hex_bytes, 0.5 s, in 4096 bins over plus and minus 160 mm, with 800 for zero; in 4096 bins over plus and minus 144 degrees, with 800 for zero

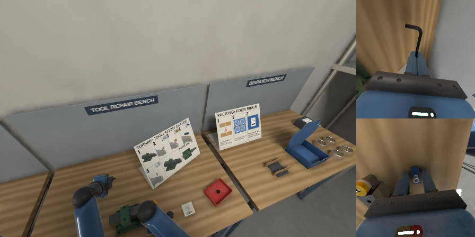R -120 845 198, 0 100 1, 33 0 -94, 35. L -374 724 379, -5 72 69, -6 -69 72, 6. Base. Camera 860, 0 62 79, 100 0 0

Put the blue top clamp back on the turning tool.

80A8007F98017FC800DD4800800800800800800FFF800800800
